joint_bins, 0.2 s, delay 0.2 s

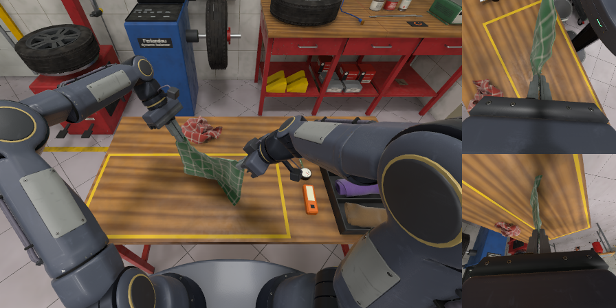R joints -69 28 -61 121 55 38 90, 409 -29 240, 26 49 -83, -87 49 2, 3. L joints 20 45 37 71 -18 85 -102, 516 165 241, -25 -40 -88, -87 50 2, 3. Torso joints 570. Base. Head 0 52. Camera 48 1 757, 61 0 -79, 0 -100 0

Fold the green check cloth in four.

140 131 130 117 127 136 125 9 117 138 126 108 126 136 130 9 128 128 128 128 128 128
